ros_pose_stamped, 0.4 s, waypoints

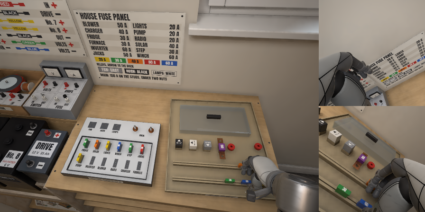R 489 -459 63, -1 0 -100, 100 -6 -1, 27, tips 15 29 134, 26 73 135, 7 72 136, -11 44 71. L 688 68 619, 0 0 -100, -100 0 0, 104, tips 9 10 133, 25 -112 135, 7 -113 135, -11 -113 131. Base. Camera 257 -187 711, 65 4 -76, 2 -100 -3
right_pose: {position: {x: 0.4886, y: -0.4589, z: 0.0635}, orientation: {x: -0.727, y: -0.687, z: 0.001, w: 0.004}}
right_gripper: {position: 0.0274}
right_thumb: {thumb_x: 0.0150, thumb_y: 0.0289, thumb_z: 0.1341}
right_index: {index_x: 0.0258, index_y: 0.0727, index_z: 0.1354}
right_middle: {middle_x: 0.0066, middle_y: 0.0723, middle_z: 0.1357}
right_ring: {ring_x: -0.0107, ring_y: 0.0437, ring_z: 0.0712}
left_pose: {position: {x: 0.6885, y: 0.0683, z: 0.6190}, orientation: {x: 0.707, y: -0.707, z: -0.002, w: 0.000}}
left_gripper: {position: 0.1037}
left_thumb: {thumb_x: 0.0088, thumb_y: 0.0099, thumb_z: 0.1331}
left_index: {index_x: 0.0249, index_y: -0.1125, index_z: 0.1348}
left_middle: {middle_x: 0.0065, middle_y: -0.1126, middle_z: 0.1353}
left_ring: {ring_x: -0.0113, ring_y: -0.1132, ring_z: 0.1313}
base: {forward: 0.0000, left: 0.0000, turn_left: 0.000}

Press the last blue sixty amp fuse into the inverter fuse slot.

right_pose: {position: {x: 0.4884, y: -0.4603, z: 0.0427}, orientation: {x: -0.727, y: -0.687, z: 0.002, w: 0.002}}
right_gripper: {position: 0.0270}
right_thumb: {thumb_x: 0.0151, thumb_y: 0.0296, thumb_z: 0.1342}
right_index: {index_x: 0.0257, index_y: 0.0722, index_z: 0.1354}
right_ring: {ring_x: -0.0107, ring_y: 0.0437, ring_z: 0.0713}
left_pose: {position: {x: 0.6881, y: 0.0687, z: 0.6190}, orientation: {x: 0.707, y: -0.707, z: -0.001, w: 0.000}}
base: {forward: 0.0000, left: 0.0002, turn_left: 0.000}
